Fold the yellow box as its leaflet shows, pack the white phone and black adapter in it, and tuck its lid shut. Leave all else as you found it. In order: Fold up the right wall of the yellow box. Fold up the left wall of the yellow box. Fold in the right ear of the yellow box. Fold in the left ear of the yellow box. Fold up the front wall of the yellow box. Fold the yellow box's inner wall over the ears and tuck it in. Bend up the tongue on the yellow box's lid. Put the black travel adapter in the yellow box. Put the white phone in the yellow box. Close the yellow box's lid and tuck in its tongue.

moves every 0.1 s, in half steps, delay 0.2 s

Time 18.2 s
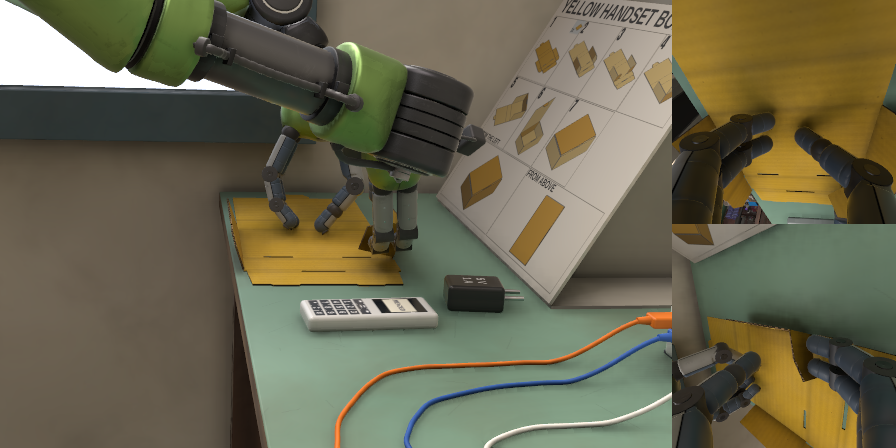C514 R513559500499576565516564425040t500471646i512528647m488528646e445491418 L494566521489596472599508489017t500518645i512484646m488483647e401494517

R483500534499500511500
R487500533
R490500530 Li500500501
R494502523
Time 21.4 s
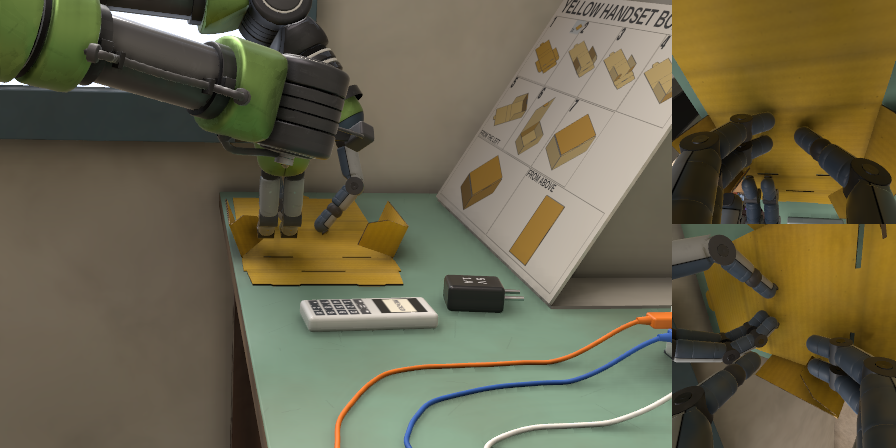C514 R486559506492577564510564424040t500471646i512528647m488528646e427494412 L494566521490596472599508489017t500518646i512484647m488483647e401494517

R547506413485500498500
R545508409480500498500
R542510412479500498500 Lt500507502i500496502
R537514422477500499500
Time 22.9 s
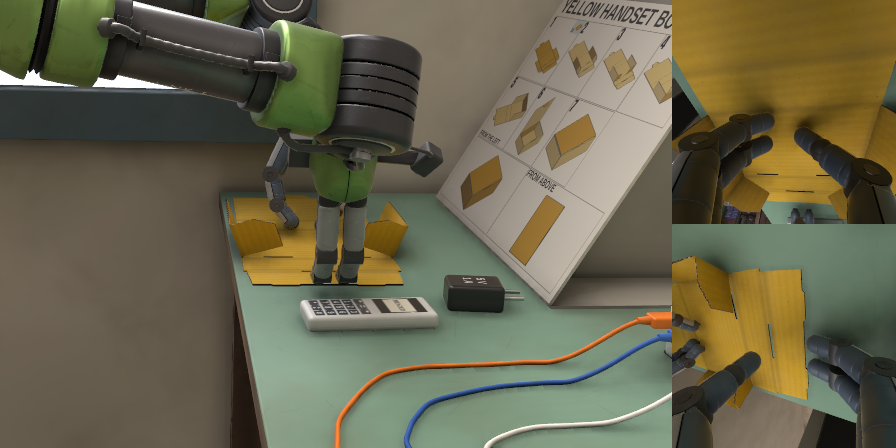C514 R500563478494588547511548413040t500471646i512528647m488528646e428494411 L494566521490596472599508489017t500518645i512483646m488483647e401494517

hold
R500512506
R502520512500498500500
R501520516 Lt500508503
R501510516 Li500494503
R499506517
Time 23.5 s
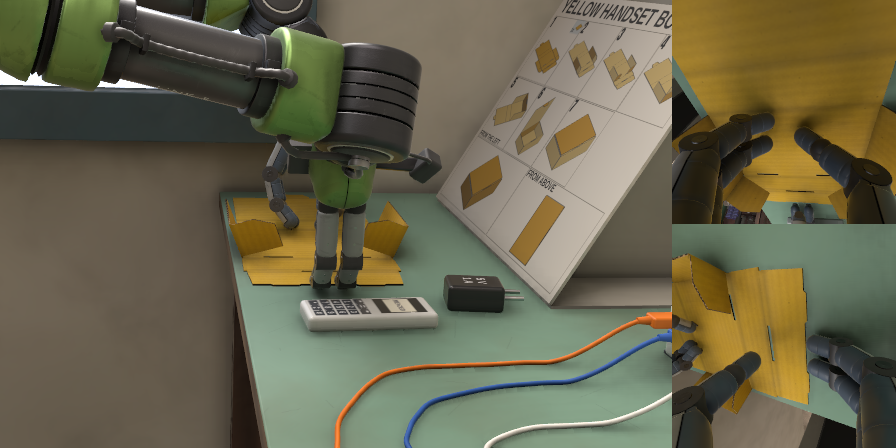C514 R500565479494588547511548413040t500471646i512527647m488528646e429494411 L494566521490596472599508489017t500518645i512483646m488483647e401494517

R497504518i500502501
R498500515m500501501
R500498513i500500501m500500501
R499494511 Li500494503
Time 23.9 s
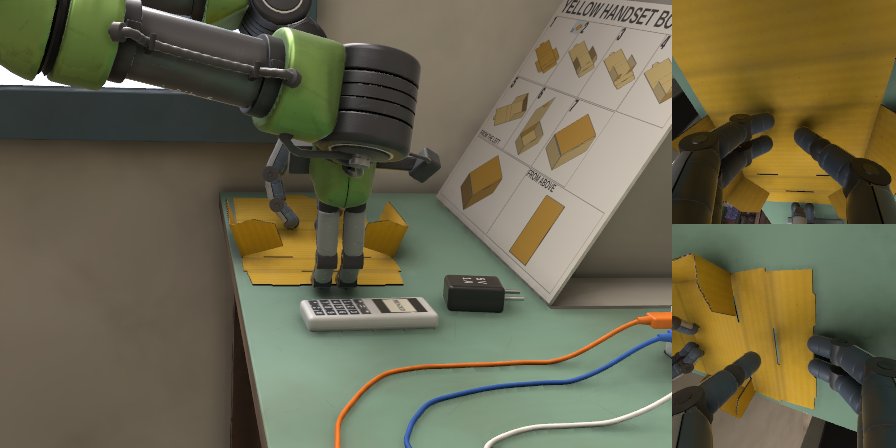C514 R500565481494588547512547413042t500471646i512529646m488529646e430494412 L494566521490596473599507489017t500518646i512483646m488483647e401494517

R499488509i500497500m500497500 Lt500509503
R497482511m500495500
R498476515i500494499
R496474522i500492499m500492499
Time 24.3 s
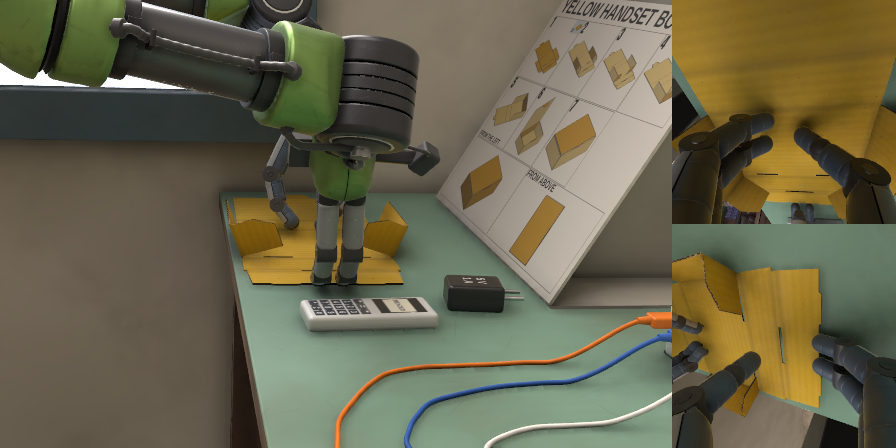C514 R500563482494588546512547412045t500471646i512533648m488533648e430494412 L495566521490596472599508489017t500517646i512483646m488483647e401494517

R496474528i500490498m500490498
R496480535i500488498m500488498 Lt500510502
R494486542i500486498m500485498
R493496546i500484497m500484497
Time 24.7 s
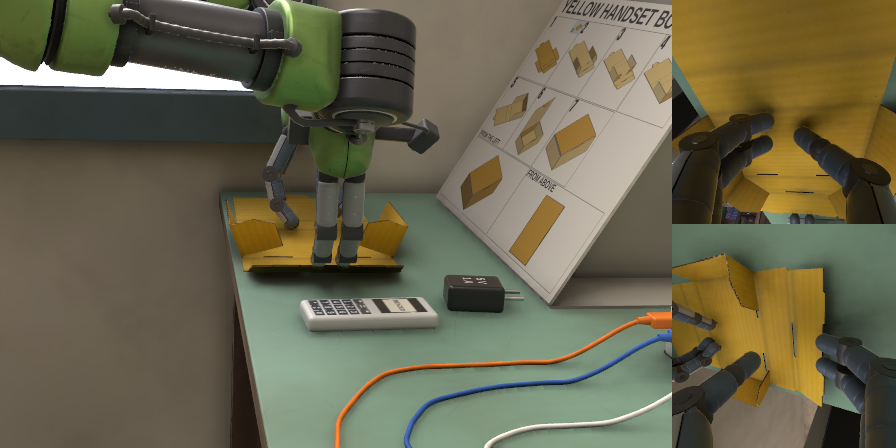C514 R500558484494589546512546412048t500471646i512536648m488536648e429494411 L495566521490596473599508489017t500517646i512483647m488483647e401494517

R494504542i500484498m500484498
R499498504504500501500m500492499
R509482460i500502501m500502501
R509498433i500507502m500507502 Lt500509503i500493504
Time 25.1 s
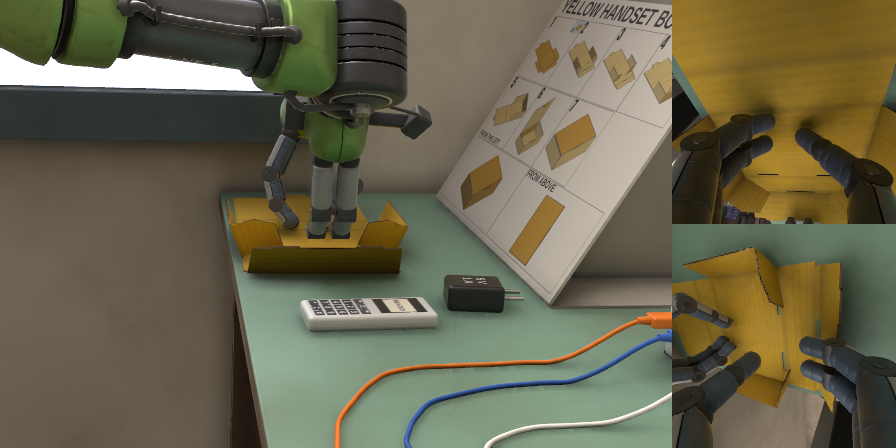C514 R499557490494588546512547412033t500471646i512520645m488520645e430494412 L494566521489595472599508489018t500518645i512484646m488483647e401494517

R509526434i500508502m500508502
R505550461i500506501m500506501 Li500492504
R502556493 Li500492503
R497542532 Li500491503
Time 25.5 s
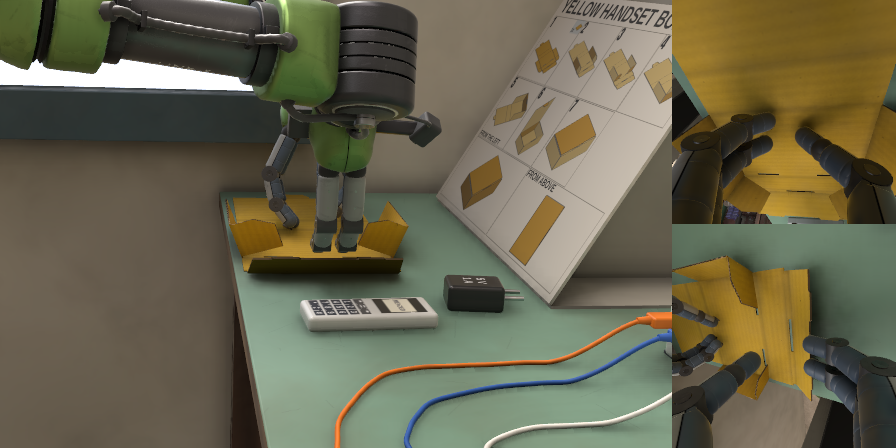C514 R500558480494588548512548413038t500471646i512526647m488526647e428494411 L494566521489596472599508489018t500519646i512484647m488483647e401494517

R494520556
R495490558
R494468548
R494452544
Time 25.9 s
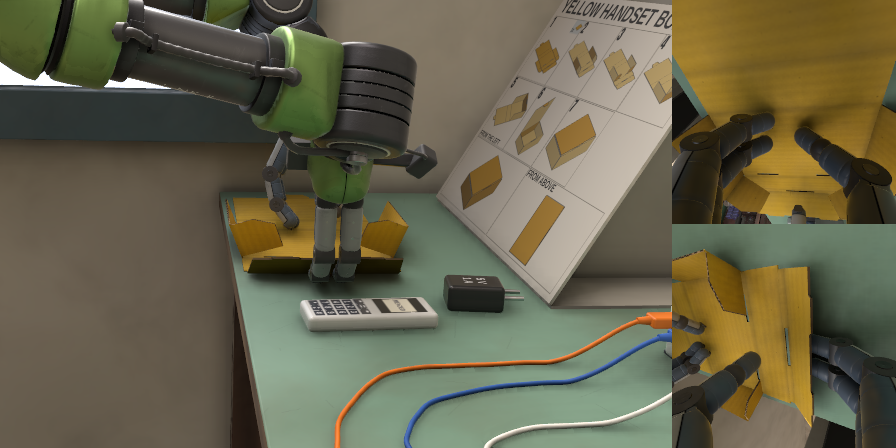C514 R500564485494588547512548413040t500471646i512528647m488528647e431494412 L494566521489596472599508489017t500518646i512483647m488483647e401494517

R494446548 Li500491503
R493454559
R493466567
R492484557i500497500m500497500
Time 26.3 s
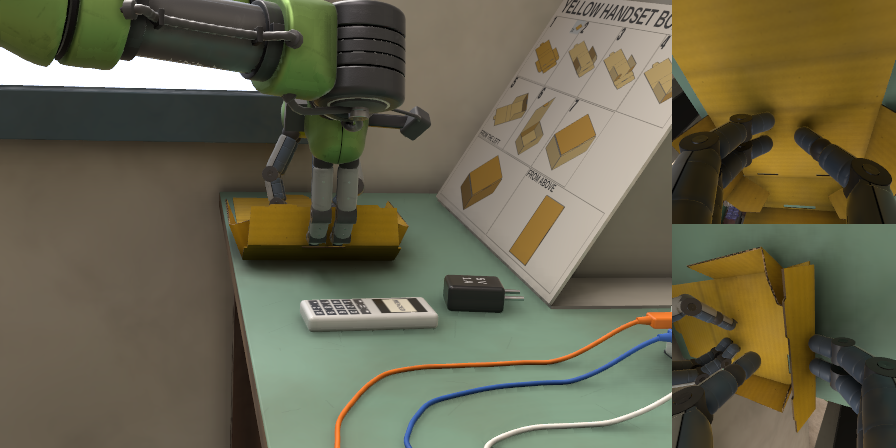C514 R499556493494588547512547413042t500471646i512530647m488530647e430494413 L494566521489596473599508489017t500518646i512483646m488483647e401494517

R497494537502500501500
R501496502509500501500
R504494472517500501500i500497499m500497499
R506494452523500501500
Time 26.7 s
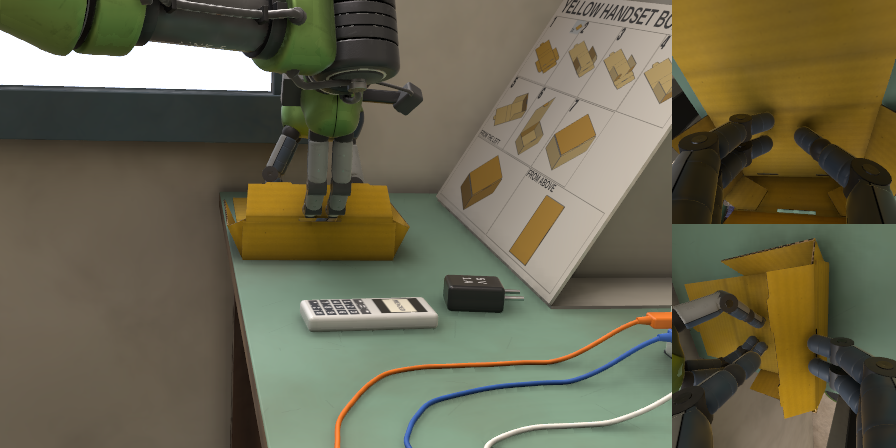C514 R498553502494588547512548413041t500471646i512529647m488529647e432494415 L495566521490595472599508489017t500518645i512483646m488483647e401494517

R508496443526500503500
R510500424531500505500i500501500m500499500
R513506406535500506500m500501500 L491518499
R514514402526500504500 L492500500499502502500
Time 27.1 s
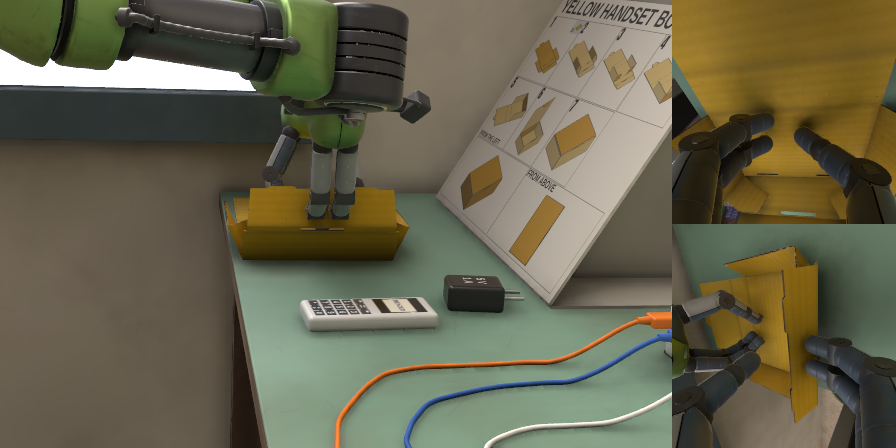C514 R498552493493580559511560420039t500471646i512527646m488527646e430494412 L495566521490596472599508489017t500518646i512483646m488483647e401494517

R512520415 L492482500498500501500t500510502
R506516446 L497472490491492499500t500509502i500492503
R502510472 L504468478484482495500t500501500i500502499
L505470469477476492500t500493499i500507498
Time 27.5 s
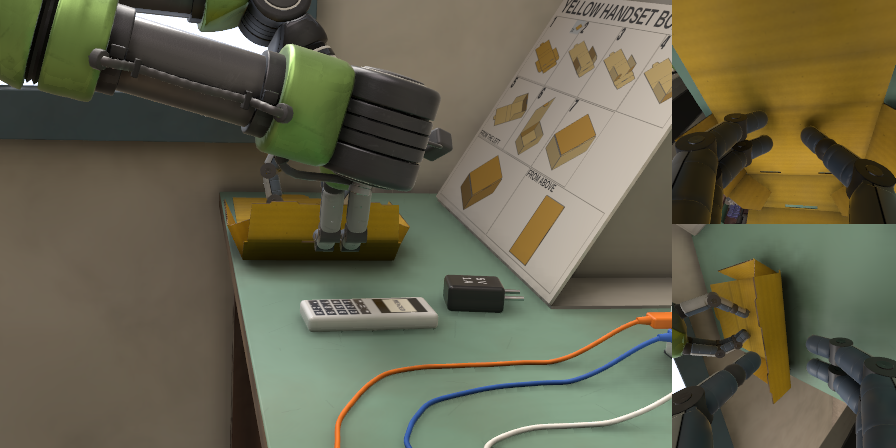C514 R501554478491571570509571430040t500471646i512528646m488527646e429494410 L494565521489595471599508489029t500525648i512476649m488483647e401494516

L505474467474472491500t500492498i500508497
R498500501500500500500 L503478470474472491500t500493498
L503482476476474491500
L504488484483482493500
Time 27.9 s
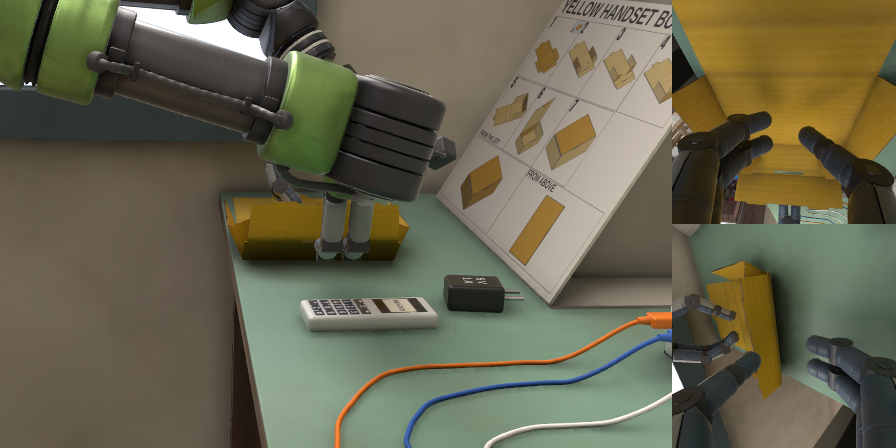C514 R501555476491571570509571430040t500471646i512528646m488528646e430494410 L495560515498591458600503503021t500521646i512482647m488483647e397494515

L500496492493490496500
hold
hold
hold
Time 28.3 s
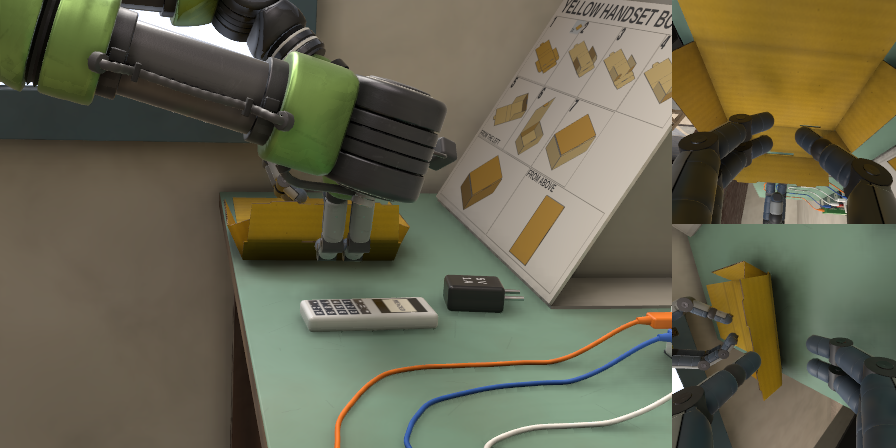C514 R501555476491571570509571430040t500471646i512528646m488528646e430494410 L496558512507587450599500513018t500518646i512483647m488483647e393494514

hold
hold
R498498499 L500500500
R495498497
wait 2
L498500501
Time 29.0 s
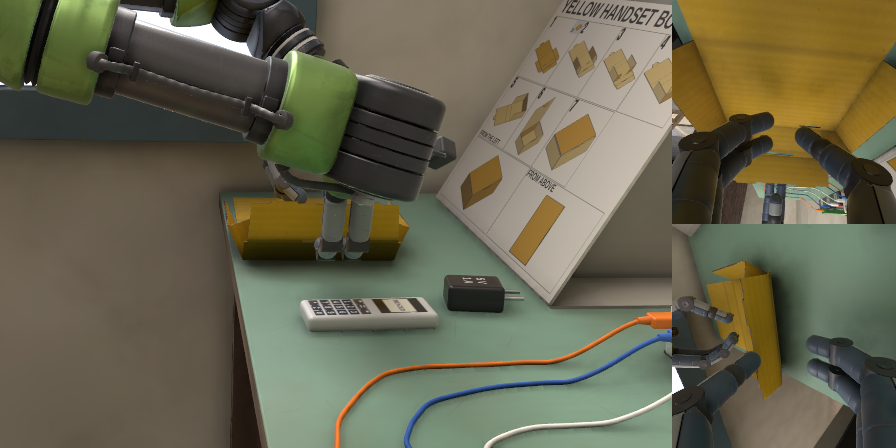C514 R501554476491571570509571430040t500471646i512528646m488528646e429494410 L496558512507587450599500513018t500518646i512483647m488483647e393493514

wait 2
Lt500504501i500496501m500495501
Lt500526504i500474504m500474504
Lt500554499i500447499m500446499
Lt500568488i500426485m500433490
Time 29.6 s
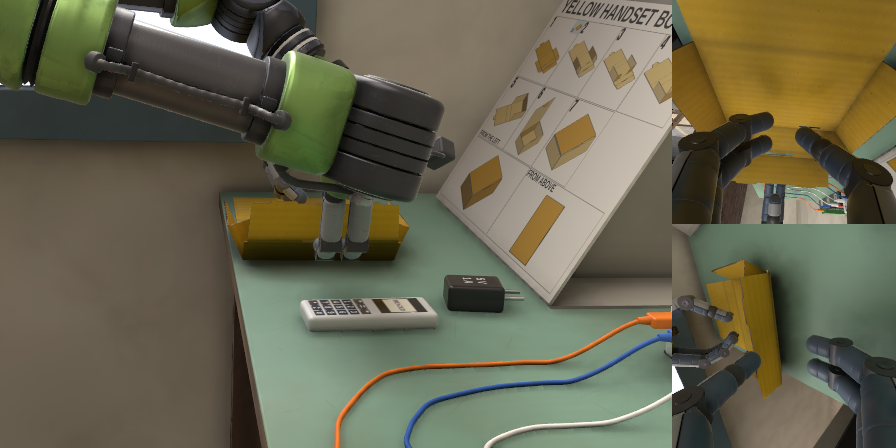C514 R501554475491571570509571430040t500471646i512528646m488528646e429494410 L496558512507587450599500513022t500520646i512481647m488481647e393493514

Lt500558481i500445484m500438479
Lt500539479i500460480m500459479
Lm500479486
hold
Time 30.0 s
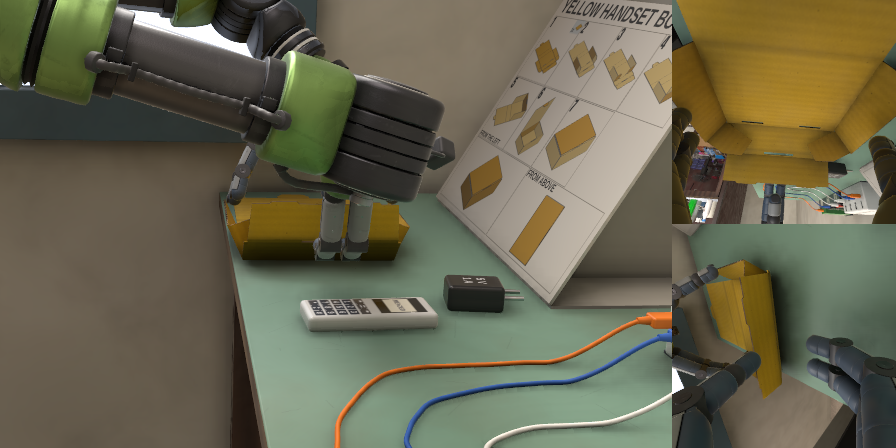C514 R501554475491571570509571430040t500471646i512528646m488528646e429494410 L496558512507587450599500513126t500590637i512412638m488411639e393493514

hold
R500516492t500506499i500496500m500496500 L498510499501502502500
R500534487t500506499 L498522499499502504500
R501546491498500499500t500505500i500496500m500496500 L499528498499502504500
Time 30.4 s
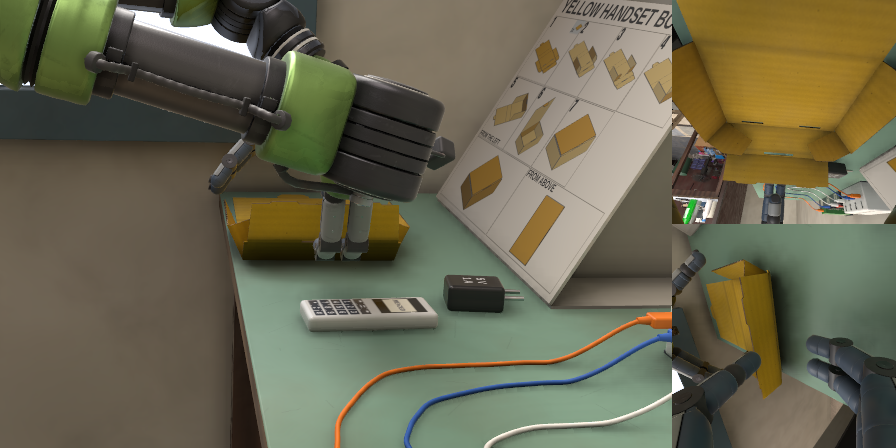C514 R501555475491571570509571430040t500471646i512528646m488527646e429494410 L496558512507587450599500513126t500601628i512398629m488398629e393493514

R500546500496500499500t500504500i500496500m500496500 L499524498499502504500
R497538511493500498500t500504500i500496500m500496500 L498518499
R495528518491500499500t500505500i500496500m500496500 L498512501
R496516516t500504500i500496500m500496500 L498508501
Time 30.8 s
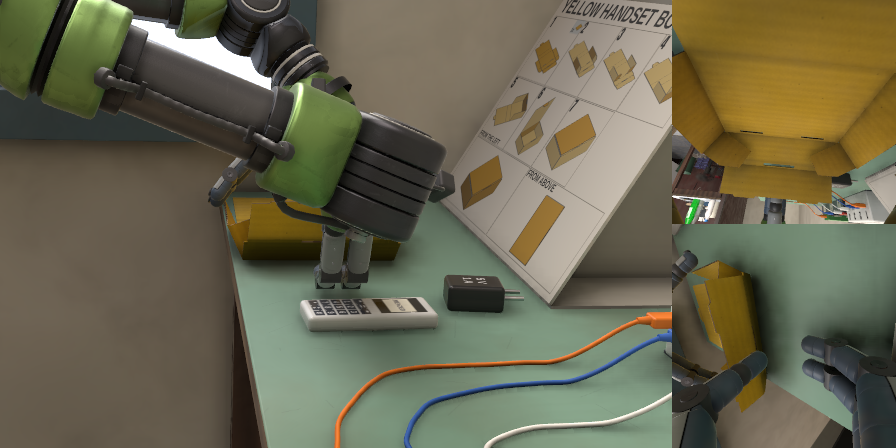C514 R501562474491572569509570429029t500477645i512523646m488523646e433494410 L496563512503587450599503512126t500601628i512398629m488398629e396494515

R497506509t500504500i500496500m500496500
Rt500504500i500496500m500496500
Rt500504500i500496500m500496500 Lt500502498
R498500501500500500500t500504500i500496500 Lt500503498
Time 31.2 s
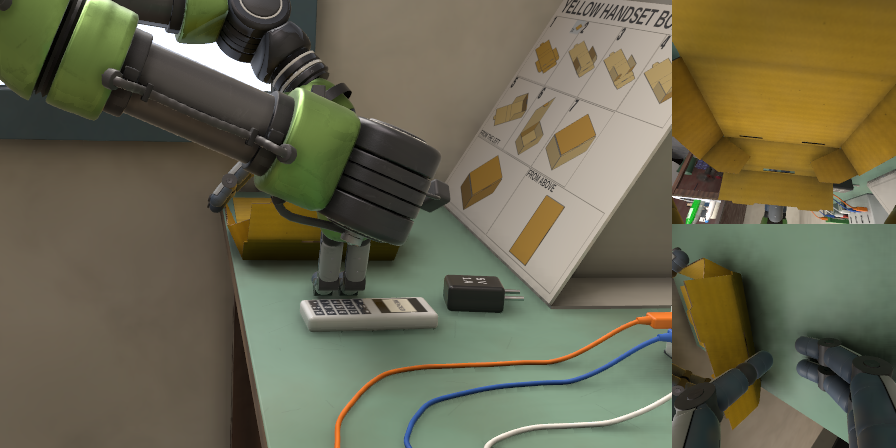C514 R501565477491574567510567426019t500482645i512518646m488518646e434494411 L496564512503587450599503512126t500601628i512398629m488398629e396494515

Rt500504500i500496500m500496500
Rt500504500i500496500
Ri500496500m500496500 Lt500499500
Rt500503499i500498500m500498500
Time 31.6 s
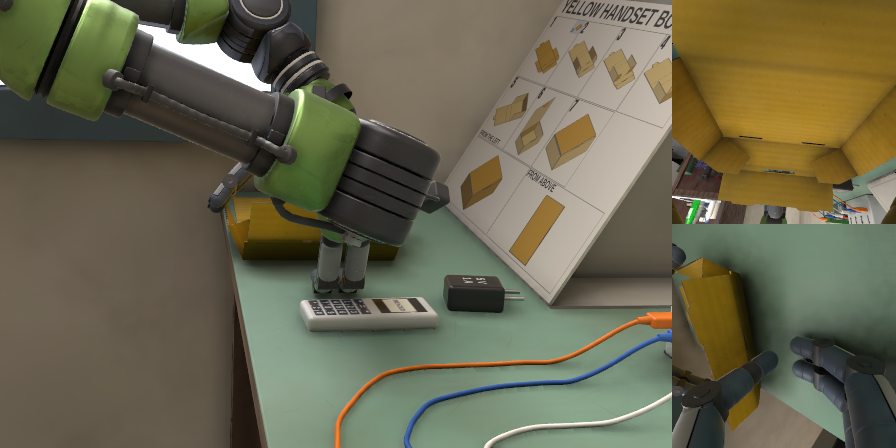C514 R501565477491574566510567426010t500487645i512513646m488514646e434494411 L496564512503587450599503512126t500604626i512398628m488398629e396494515

Rt500500501i500500501m500500501 Lt500497502i500502501m500502501
R497500505t500504498i500497499m500498499 Lt500494504i500506503m500505503
R497502511t500499500i500500501m500500501 L498498501t500501500i500503502m500506504
R495502518i500499500m500498500 L498496501t500501499i500498498m500506503
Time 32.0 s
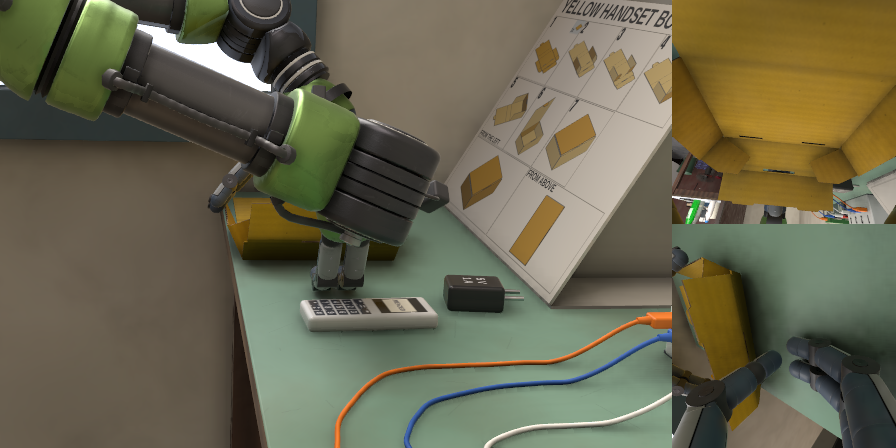C514 R501565477491574566510567426005t500489645i512511647m488512646e434494411 L496564512503587450599503512126t500601628i512399629m488399630e396494515

R496502522t500498501 Lt500499501i500499500m500503502
R496500522m500499500 L499500498t500493504i500505503m500502502
R496500522 L498502499499500498500t500493505i500506504m500501501
R495500516 L498506499501498496500t500496503i500505503m500501501
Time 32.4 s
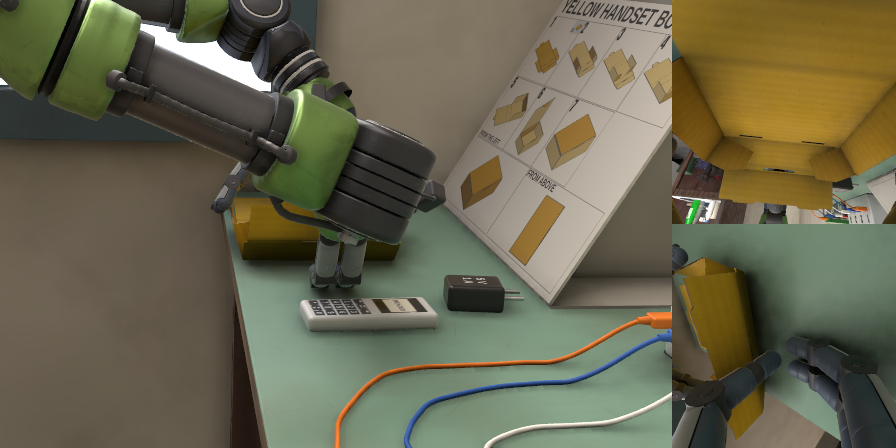C514 R500566480491574566510567426004t500489645i512510647m488510647e434494412 L496564512503587450599503512126t500600629i512401631m488405633e396494515

L498510499t500497502i500504502m500502501
L498512499501498496500i500504502m500502501
L498510499i500503502
L498508499499498498500t500497502i500503502m500502501
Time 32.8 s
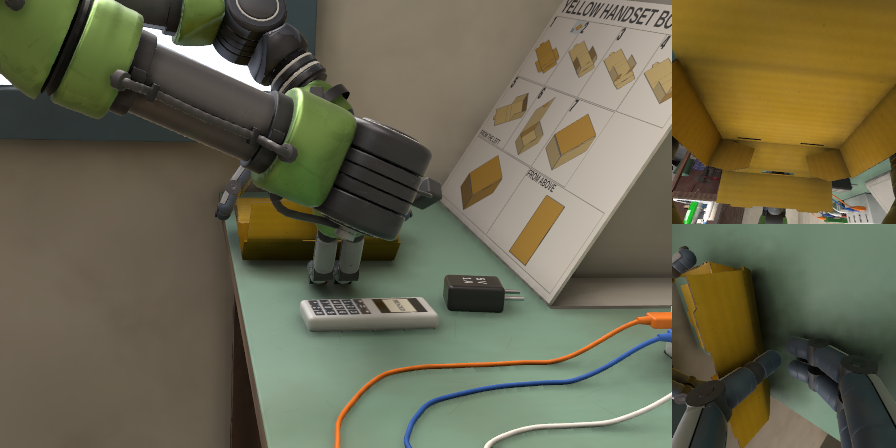C514 R500566483491574566510567426004t500489645i512510647m488510647e435493412 L496565512505587450599501512126t500596632i512405633m488407634e396494515

Lt500496502i500503502m500503501
hold
Lt500495503i500505503m500503502
Li500505503m500502501
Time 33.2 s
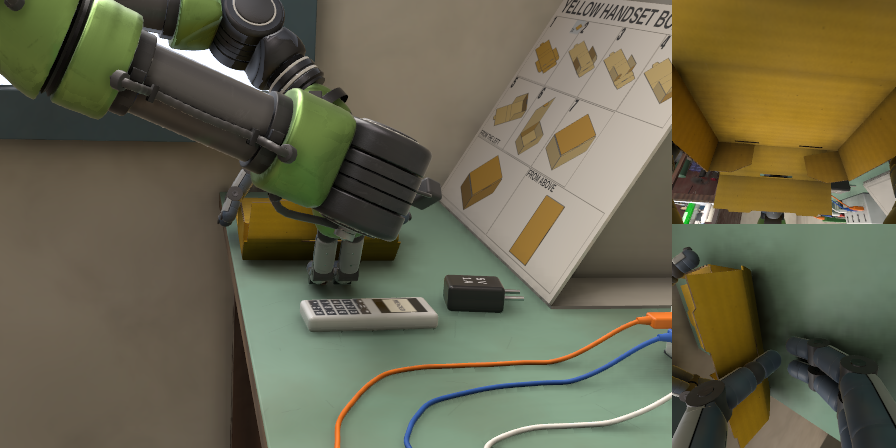C514 R500566483491574566510567426004t500489645i512510647m488510647e435493412 L497566512507587451599500513126t500594633i512407634m488410636e395494515

hold
Li500505503
hold
R500500500
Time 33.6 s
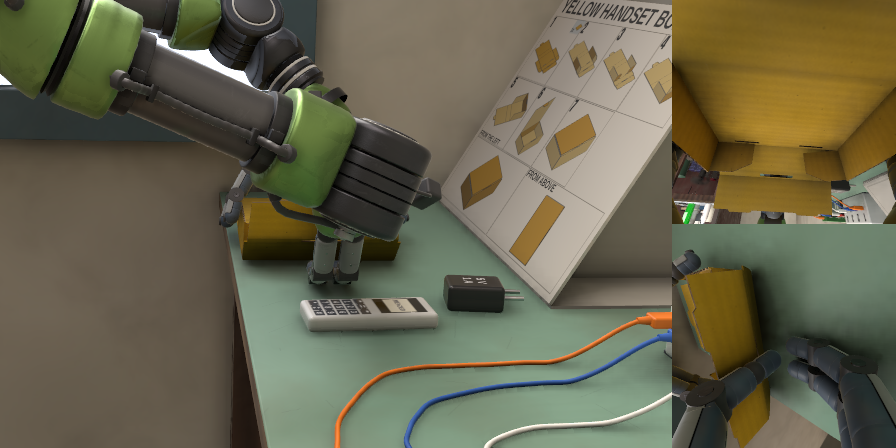C514 R500566483491574566510567426004t500489645i512510647m488510647e435493412 L496565512507587451599499513126t500592634i512408635m488412637e395494515

R499498498t500496500i500504500m500504500 Lt500499501i500503502m500499500
R500488494507500502500 L496504499499500504500i500502502m500498499
R501474491515500502500 L496506499t500500501
R499466502521500502500 L496506499499500504500
R496466520521500502500 L498504499t500499500i500502501m500499499
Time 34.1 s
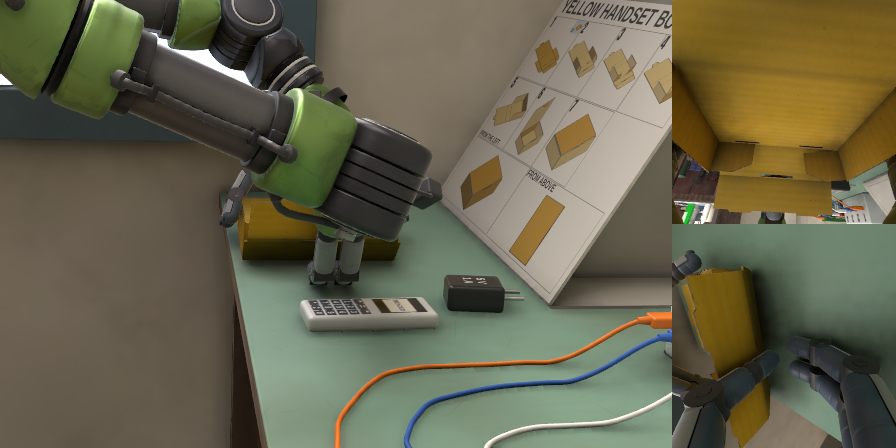C514 R500566483491574567510568427009t500486645i512513647m488512647e435493412 L496566512507587451599500513126t500593634i512409635m488411637e395494515

R493472538 Lt500499500
R492480548
R492488548 Lt500497502i500503502m500501501
R492498542502500499500 Lt500498502
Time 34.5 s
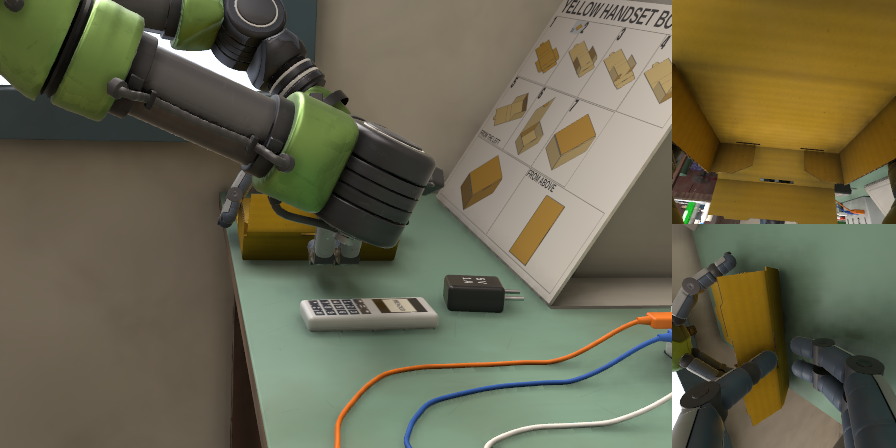C514 R500560485490565575509576435012t500485645i512514647m488514647e435493412 L496566512505587451599502513126t500593633i512408635m488410636e396494515

R496500526t500499501 Lt500498501m500500501
Lt500499501m500499500
hold
R498500501
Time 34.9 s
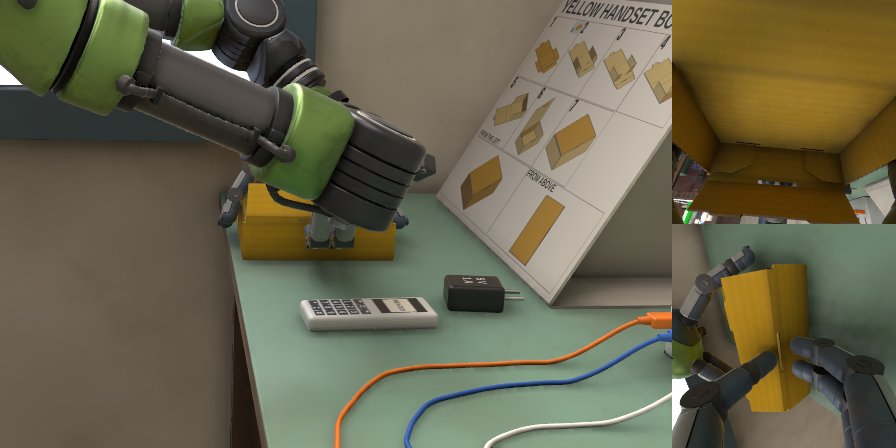C514 R499559493490564576509576436012t500486645i512514647m488514647e435493413 L496566512505587450599502513126t500593634i512408635m488411637e396494515

Lt500499500i500502501m500500499
hold
R499508502
R499514502 Lt500500501
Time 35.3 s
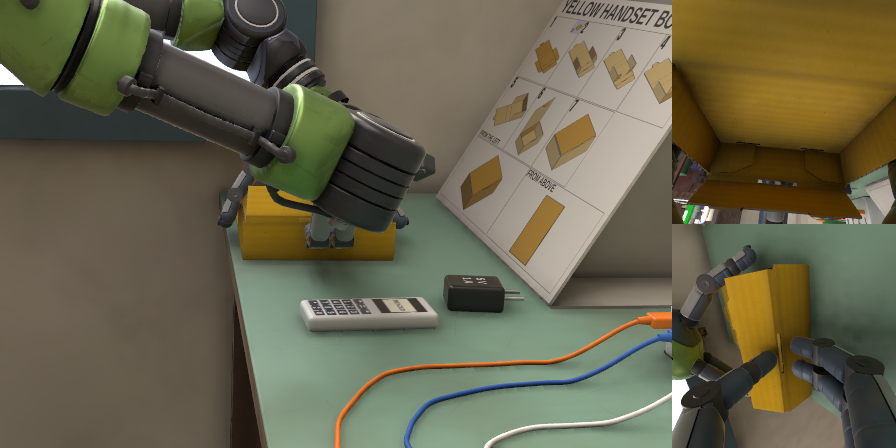C514 R499559493490564576509577436012t500485646i512514647m488514647e436493414 L496566512505587450599502513126t500593633i512408635m488410636e396494515

R497518505 Lm500499500
R498518507
R497518509 Lt500498502i500502502m500500501
R497518509t500503499 Lt500495503i500503502m500503502
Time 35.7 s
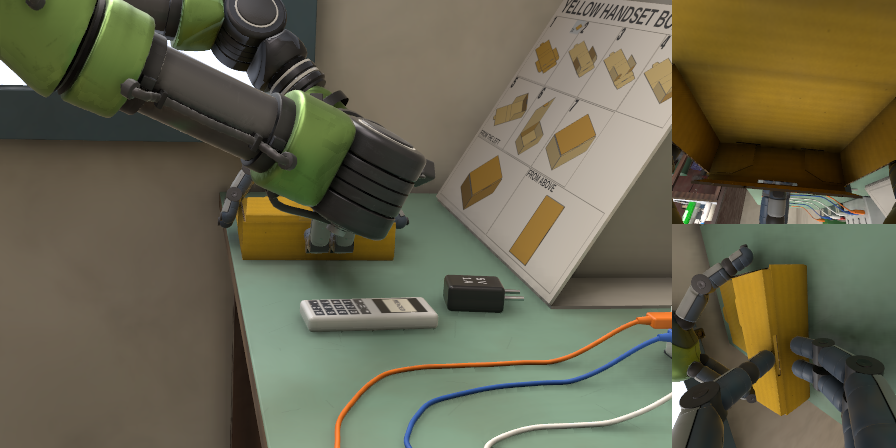C514 R499560493490564576509577437014t500483646i512514647m488514647e437493414 L496566512505587450599502513126t500594633i512409635m488410635e396494515

R497516509t500504499 Lt500494503m500504502
Rt500505499
Rt500506499 Li500504502
Rt500507498 Lt500497502i500504503
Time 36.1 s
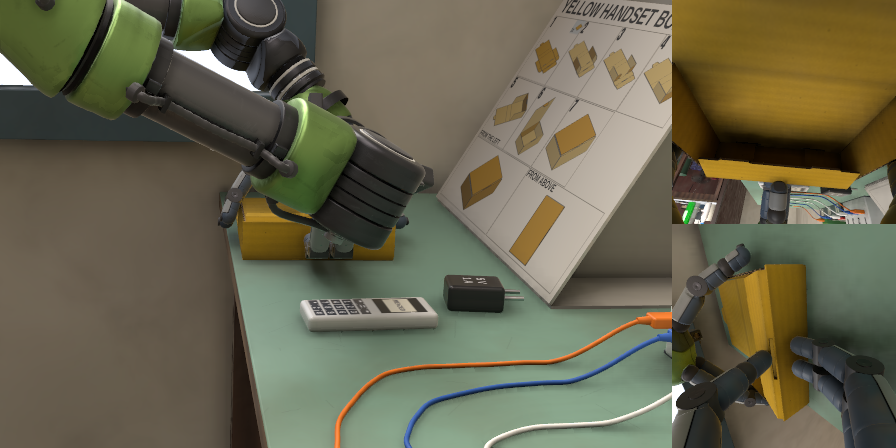C514 R499562495490563577509577437016t500481646i512514647m488514647e439493415 L496566512505587450599502514126t500593634i512409635m488411637e396494515

Rt500508498
Rt500509498
Rt500509498 Lt500498501i500503502m500499499
Rt500510498 Lt500499501m500498499
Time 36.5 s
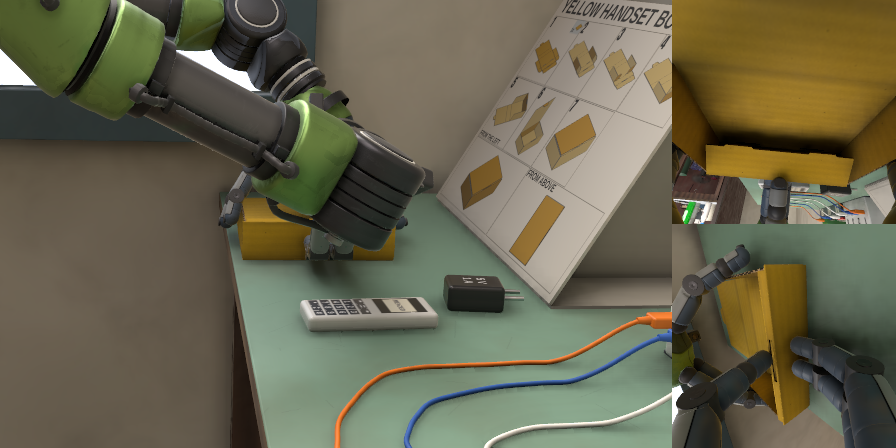C514 R499562495490564576509577437016t500481646i512514647m488514647e439493415 L496566512505587450599502513126t500592634i512409635m488413638e396494515

Rt500510497
Lt500500501i500502502m500498499
Li500502501
Ri500499500 Lm500499499
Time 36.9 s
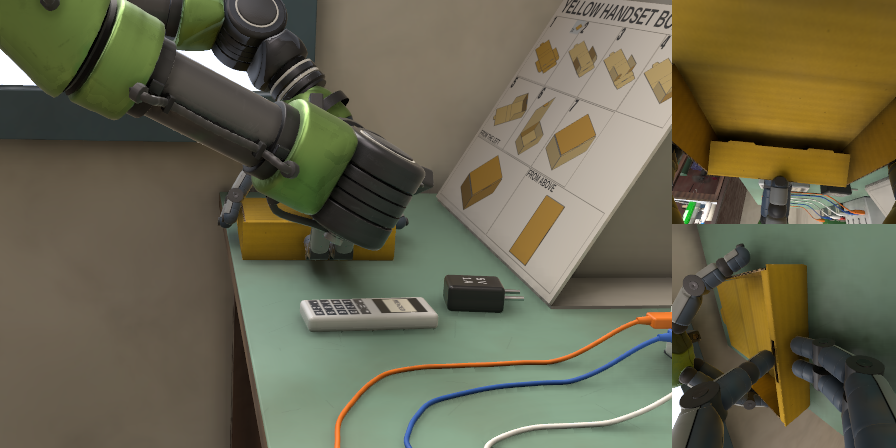C514 R499562495490564576509577437013t500484646i512514647m488514647e439493415 L496566512505587450599502513126t500593633i512409635m488411637e396494515

R496506501496500501500 Lt500497502i500503502
R495502504483500499500 Lt500494503i500504502m500502501
R495496506468500497500t500508497
R494500508456500494500 Li500505503m500503502
